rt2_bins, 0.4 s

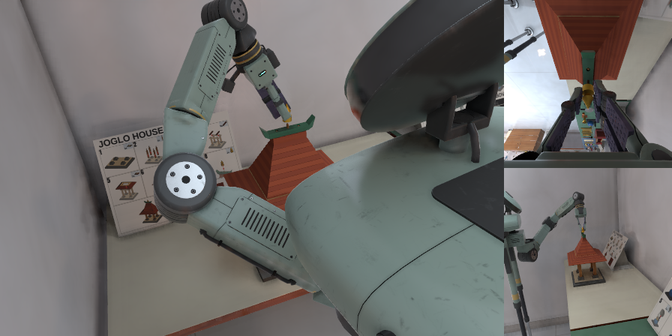R 646 -58 397, -7 -42 -91, 99 -14 -1, 19. Base. Camera -87 332 768, 78 -32 -53, -43 -90 -10

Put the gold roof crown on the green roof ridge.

0 127 127 126 128 128 128 217 128 128 128
